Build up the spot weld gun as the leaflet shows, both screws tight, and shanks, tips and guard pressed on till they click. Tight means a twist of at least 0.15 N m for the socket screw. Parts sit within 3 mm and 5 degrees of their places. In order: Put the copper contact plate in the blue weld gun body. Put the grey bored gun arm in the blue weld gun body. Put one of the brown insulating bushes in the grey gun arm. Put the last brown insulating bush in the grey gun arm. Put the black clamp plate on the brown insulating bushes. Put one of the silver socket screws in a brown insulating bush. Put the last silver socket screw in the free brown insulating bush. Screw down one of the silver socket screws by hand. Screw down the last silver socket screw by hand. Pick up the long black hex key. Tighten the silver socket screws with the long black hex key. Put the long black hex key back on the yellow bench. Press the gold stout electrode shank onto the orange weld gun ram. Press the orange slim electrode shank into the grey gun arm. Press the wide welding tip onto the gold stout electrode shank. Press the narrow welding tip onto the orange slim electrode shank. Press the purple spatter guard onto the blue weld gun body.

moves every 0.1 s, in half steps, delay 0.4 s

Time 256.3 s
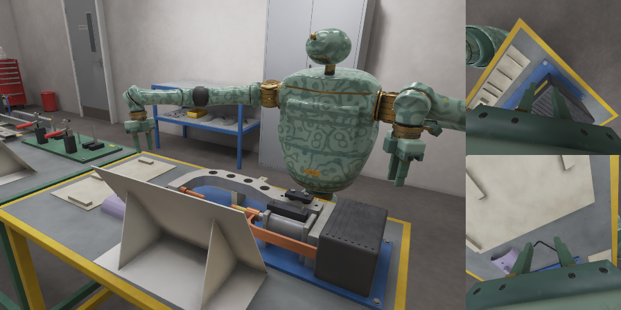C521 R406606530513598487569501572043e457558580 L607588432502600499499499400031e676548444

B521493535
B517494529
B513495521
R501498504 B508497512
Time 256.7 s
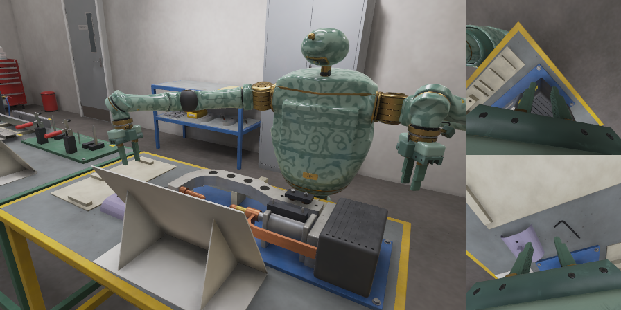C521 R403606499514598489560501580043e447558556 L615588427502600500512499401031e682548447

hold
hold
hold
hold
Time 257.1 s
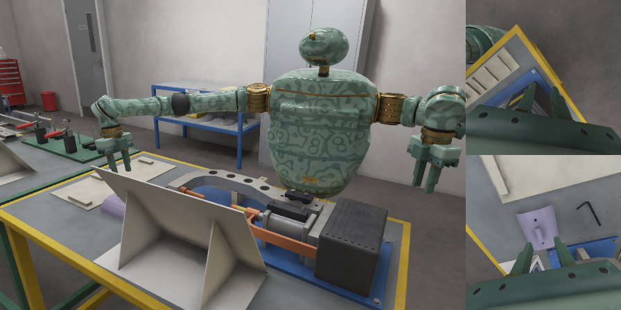C521 R403606477515598490553501585043e442558538 L620588424502600500520499402031e685548450

hold
R501516497
R504530494
R504532494
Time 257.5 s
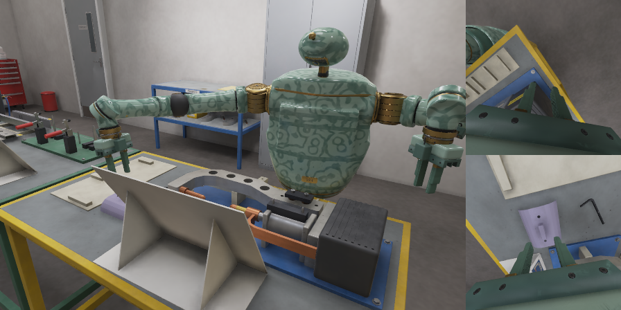C521 R403606476515598490552501585043e442558536 L621588424502600500521499402031e685548450

R503524497
R502514499
R502506499
R502502499
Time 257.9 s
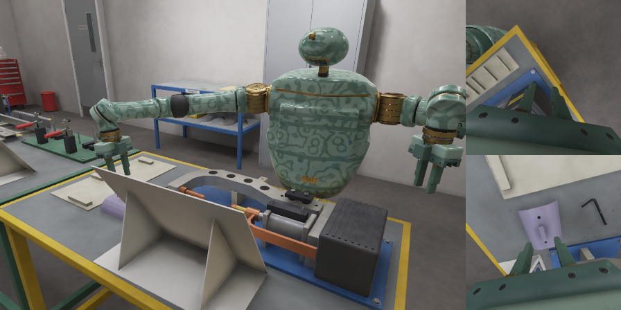C521 R403609475515598490552501585043e442559536 L621588424502600500521499402031e685548450

R502502499
hold
hold
R500498500
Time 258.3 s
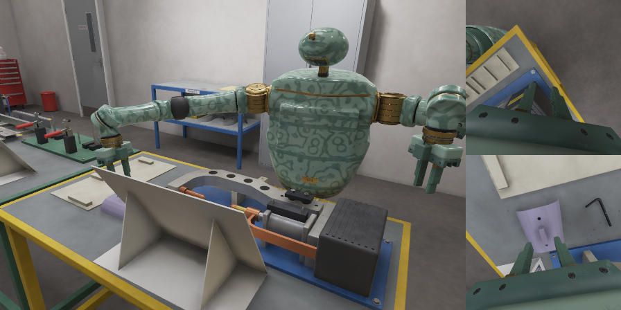C521 R404613475515598490552501585043e442561536 L621588424502600500521499402031e685548450

hold
R502502499
R504516499
R508532497
R508546497499498498500
R508550497
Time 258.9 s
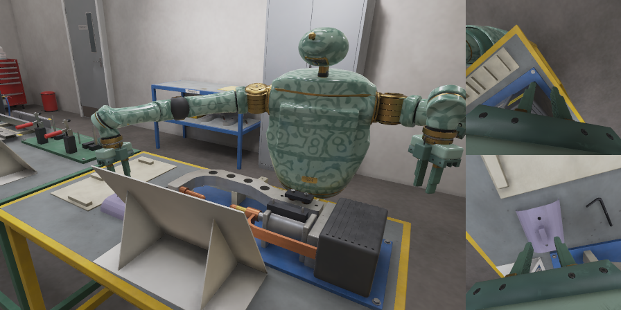C521 R404614474515598490552501585043e442561536 L621588424502600500521499402031e685548450

R506540498
R504524499
R502512499
R502506499
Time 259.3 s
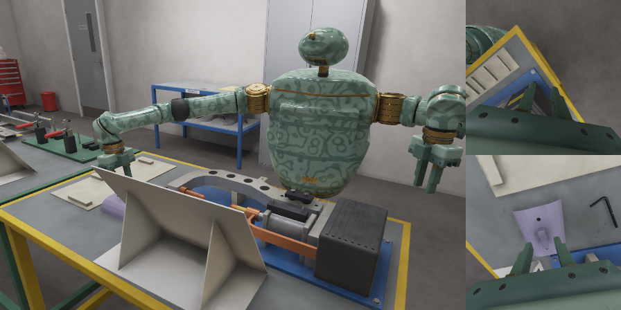C521 R405620474516598490552501586043e443563535 L621588424502600500521499402031e685548450

hold
R501500502
hold
hold
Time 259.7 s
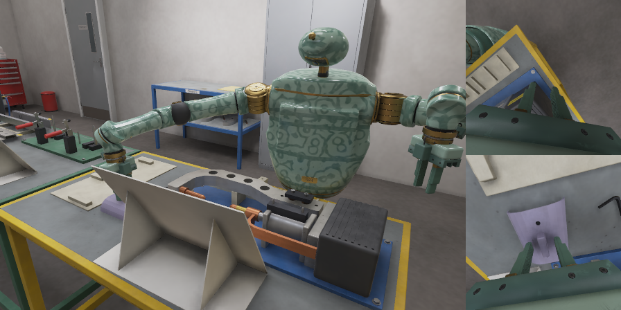C521 R406626473516598490551501586043e443566535 L621588424502600500521499402031e685548450

hold
R500498500500500500460
R500498500500500500460
R500500500500500500469
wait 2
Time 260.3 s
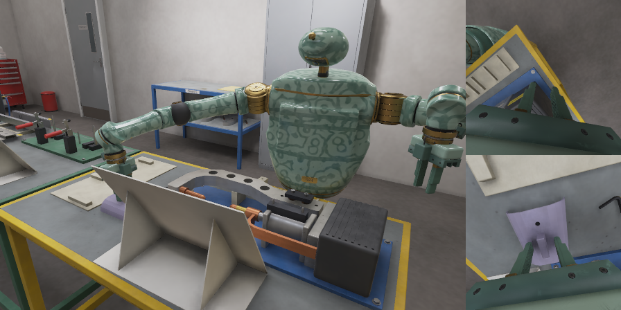C521 R406626473516598490551501586043e443566535 L621588424502600500521499402031e685548450

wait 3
R501486502
R501466502
R503438501
R506416498
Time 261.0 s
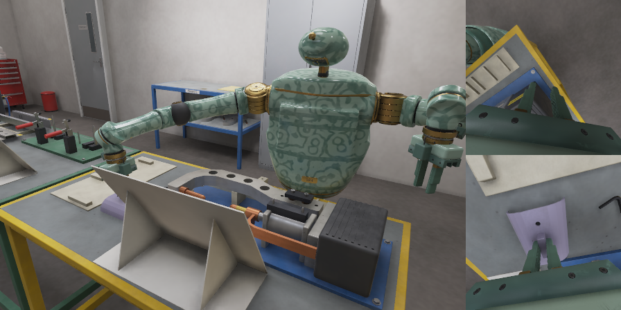C521 R406626473516598490551501586014e443566535 L621588424502600500521499402031e685548450

R513398495
R521386493
R531384487
R544390480
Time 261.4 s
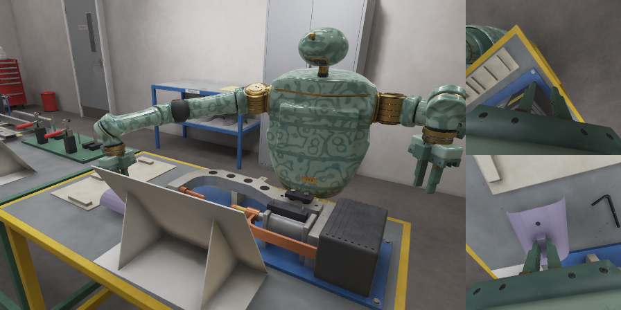C521 R406618473516598490551501586014e443564536 L620588424502600500521499402031e685548450

R568410470502500499500
R588434465
R601458461
R607474461
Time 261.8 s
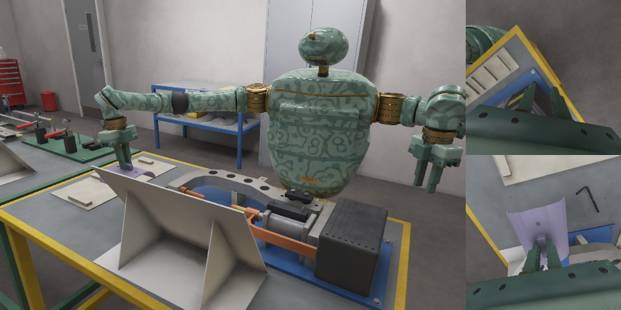C521 R411595471515598489551501586014e442556537 L620588424502600500521499402031e685548450

R610488458e503490484
R611496455499500498500
R611498455
R611498455
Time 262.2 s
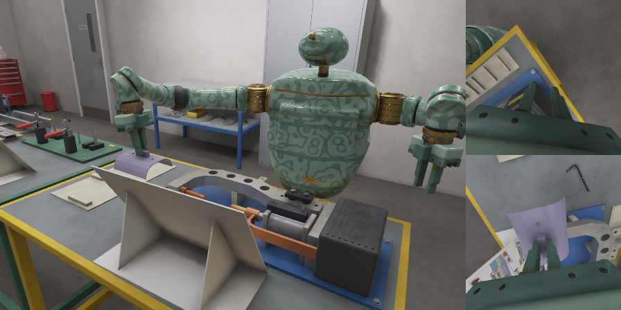C521 R429582463515598490552501586014e442551535 L621588424502600500521499402031e685548450

R614498456
R615498458
R614498456
R614500456
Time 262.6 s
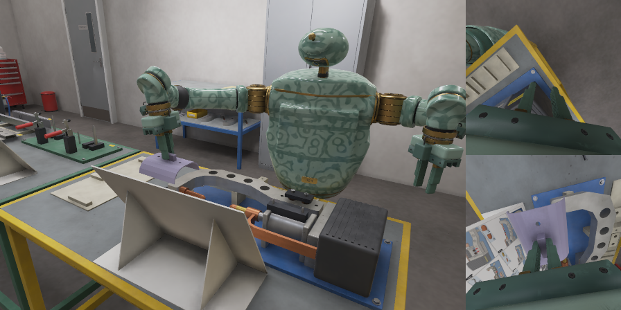C521 R452582454515598490552501586014e443550530 L620588424502600500521499402031e685548450

R613500459
R611498461
R614498463
R613502461500502500500
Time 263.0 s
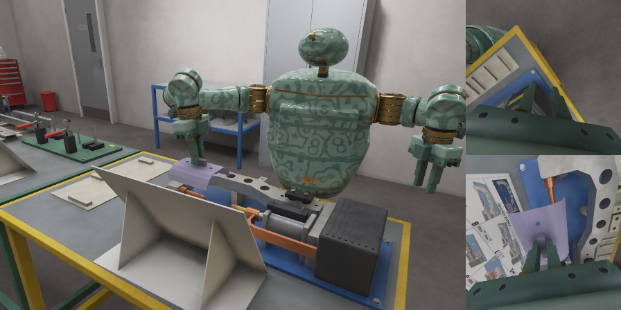C521 R475581444515598490552500586014e446549519 L621588424502600500521499402031e685548450

R615502458
R614500456
R615506458
R610516462
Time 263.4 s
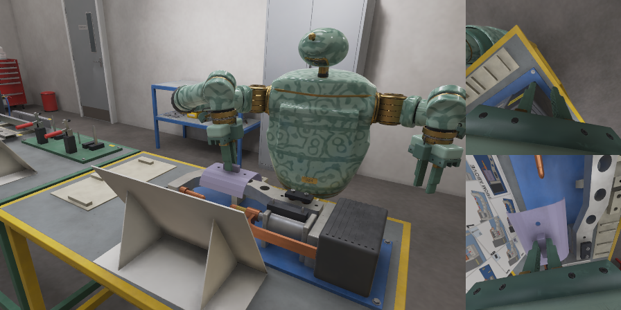C521 R499582436515598490552500585014e454547504 L621588424502600500521499402031e685548450

R588538467
R563556474
R533554486
R511540496
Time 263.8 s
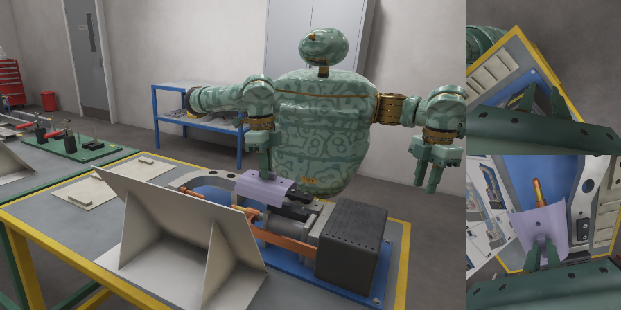C521 R523583427515598491553500585014e467545489 L621588424502600500521499402031e685548450

R500524500
R498510501
hold
R498500501
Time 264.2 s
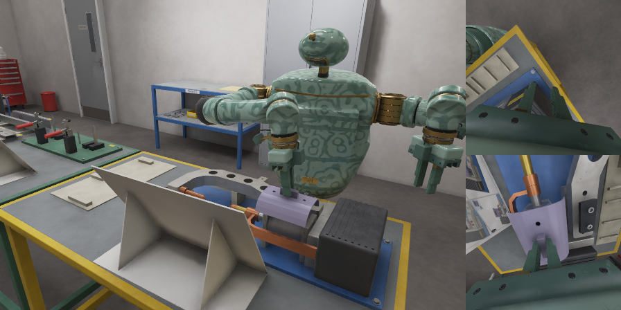C521 R534593422515598491553500585014e477550481 L621588423502600500521499402031e685548450

hold
hold
hold
R501502502
R499506503497500499500
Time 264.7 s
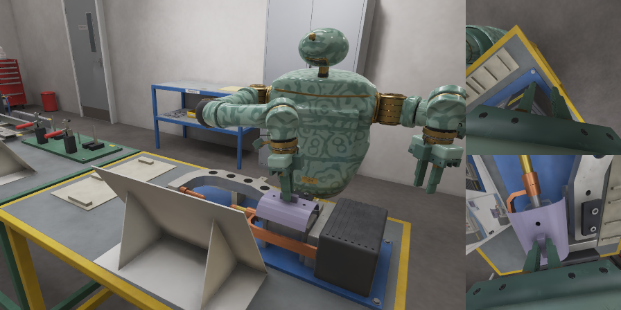C521 R534596422515598490553500585014e477552481 L621588424502600500521499402031e685548450

R499508503
R501506502
R503508501
R503510501
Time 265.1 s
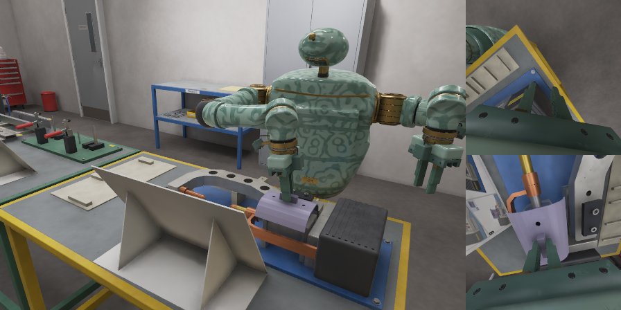C521 R534596422515598490553500585014e477553481 L621588424502600500521499402031e685548450

R501512502
R501514502
R500512500
R500508500
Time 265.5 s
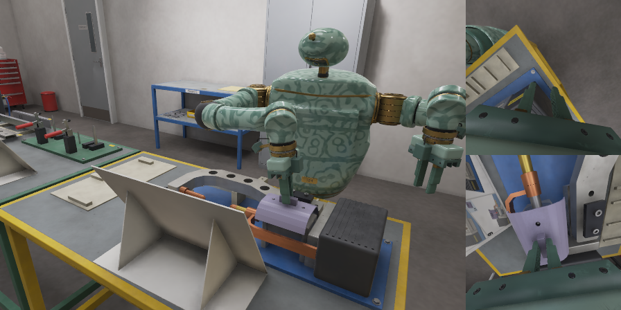C521 R534598422516598489553501585014e476554482 L621588424502600500521499402031e685548450

R500508500
R500510500
Re503514501
hold
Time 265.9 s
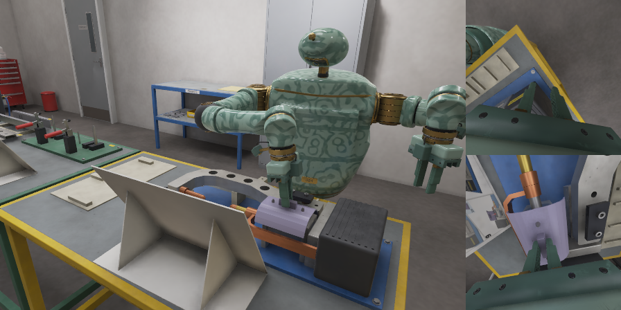C521 R534601422516598489553501585014e476556482 L621588424502600500521499402031e685548450

hold
hold
R502506499
R502504499
